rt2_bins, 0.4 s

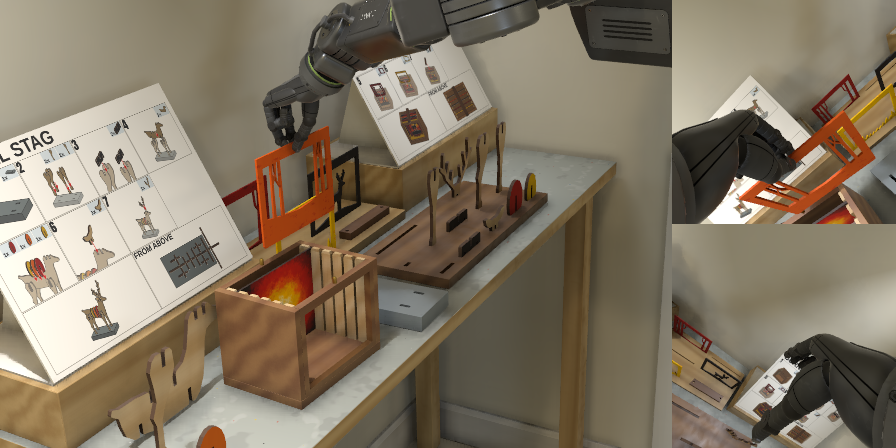R 473 -25 519, 0 0 -100, 100 0 0, 81, tips 13 -10 103, 18 89 104, 3 89 105, -11 90 102, -24 88 86. L 423 387 297, 12 0 -99, -99 1 -12, 0, tips 12 -34 103, 20 -43 105, 5 -43 105, -9 -36 47, -18 -35 43. Base. Camera -469 1533 763, 54 -75 -38, -82 -57 -5

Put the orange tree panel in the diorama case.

0 128 128 128 128 128 128 0 128 128 128 128 128 128 128 128 128 128 128 128 128 128 128 112 163 127 128 128 128 255 128 128 128 128 128 128 128 128 128 128 128 128 128 128 128 128 128 128
